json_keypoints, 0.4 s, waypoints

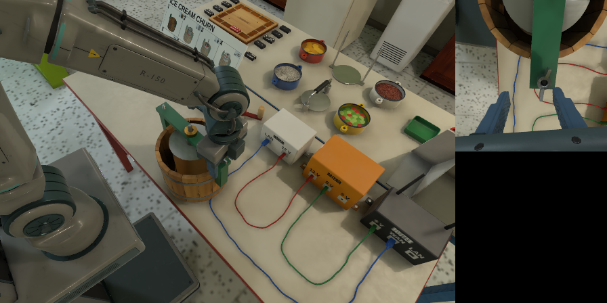R 416 -135 256, 0 0 -100, 97 24 0, 54. Base. Camera 220 -376 786, 36 41 -84, 79 -61 4
{"arm": {"points": [415.6, -134.7, 375.7, 380.2, -143.9, 255.5, 452.0, -126.1, 255.8]}, "base": [0.0, 0.0, 0.000]}

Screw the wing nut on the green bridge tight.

{"arm": {"points": [382.1, -130.3, 374.9, 346.9, -140.1, 254.8, 418.3, -120.7, 255.1]}, "base": [-0.1, 0.0, 0.000]}
